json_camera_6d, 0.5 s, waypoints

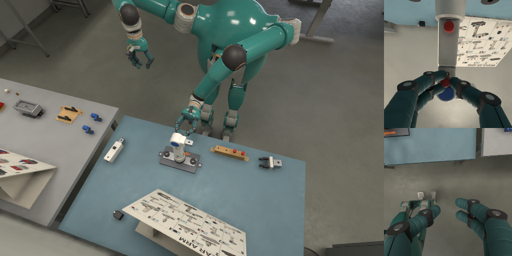R -227 -293 963, 2 54 84, -95 -25 18, 24, tips 0 -21 146, 12 20 147, -12 20 147. L -43 27 921, -33 80 -50, 95 27 -19, 4, tips 0 10 145, 12 -10 147, -12 -12 146. Base. Camera 967, -1 -52 -85
{"right": {"position": [-0.227, -0.293, 0.963], "rotation": [-0.305, 0.803, -0.512, -0.952, -0.247, 0.180], "gripper": 0.024, "thumb": [0.000, -0.021, 0.146], "index": [0.012, 0.020, 0.147], "middle": [-0.012, 0.020, 0.147]}, "left": {"position": [-0.043, 0.027, 0.921], "rotation": [0.016, 0.530, 0.848, 0.945, 0.269, -0.186], "gripper": 0.004, "thumb": [0.000, 0.010, 0.145], "index": [0.012, -0.010, 0.147], "middle": [-0.012, -0.012, 0.146]}, "base": [0.000, 0.000, 0.000]}

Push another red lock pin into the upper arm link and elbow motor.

{"right": {"position": [-0.227, -0.293, 0.963], "rotation": [-0.305, 0.803, -0.512, -0.952, -0.247, 0.180], "gripper": 0.024, "thumb": [0.000, -0.021, 0.146], "index": [0.012, 0.020, 0.147], "middle": [-0.012, 0.020, 0.147]}, "left": {"position": [-0.048, 0.044, 0.910], "rotation": [0.016, 0.529, 0.848, 0.945, 0.269, -0.186], "gripper": 0.000, "thumb": [0.000, 0.003, 0.142], "index": [0.012, -0.004, 0.145], "middle": [-0.012, -0.007, 0.145]}, "base": [0.000, 0.000, 0.000]}
